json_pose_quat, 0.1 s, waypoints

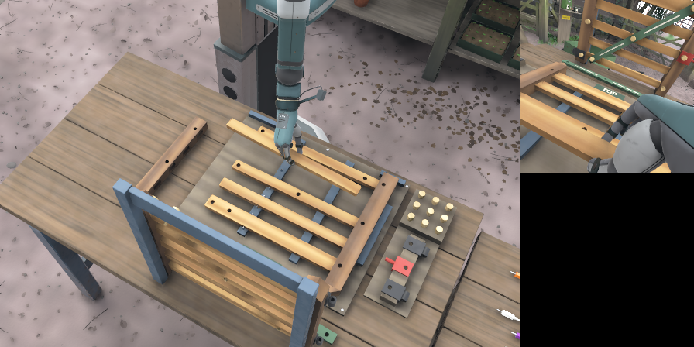R 319 -354 107, 39 3 -92, 9 -100 1, 13, tips 15 28 124, 15 66 125, 7 45 63. Base. Camera 757 -1099 1397, -32 42 -85, 80 60 0
{"arm": {"position": [0.319, -0.354, 0.107], "rotation": [0.005, -0.979, -0.045, -0.197], "gripper": 0.013, "thumb": [0.015, 0.028, 0.124], "index": [0.015, 0.066, 0.125], "middle": [0.007, 0.045, 0.063]}, "base": [0.000, 0.000, 0.000]}

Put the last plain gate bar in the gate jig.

{"arm": {"position": [0.324, -0.350, 0.082], "rotation": [0.007, -0.979, -0.040, -0.198], "gripper": 0.000, "thumb": [0.017, 0.050, 0.117], "index": [0.018, 0.045, 0.118], "middle": [0.007, 0.044, 0.063]}}
